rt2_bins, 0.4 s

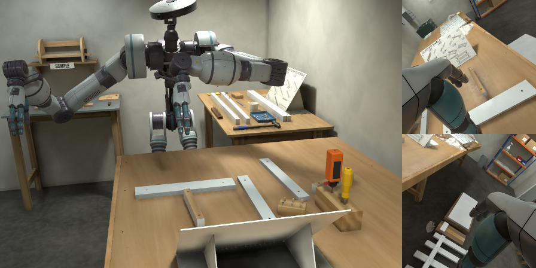R 495 -680 1041, 0 0 -100, 100 0 0, 119, tips 21 -13 152, 30 130 154, 6 130 154. L 697 -29 1051, 0 0 -100, -100 0 0, 119, tips 21 14 152, 30 -130 154, 6 -130 154. Base. Camera 2163 -180 1496, -94 15 -31, 17 99 -3

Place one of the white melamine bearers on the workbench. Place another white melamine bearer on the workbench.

0 128 128 128 128 128 128 0 128 128 128 128 128 128 128 128 128 128 128 128 128 128 128 0 128 128 128 128 128 128 128 128 128 137 145 128
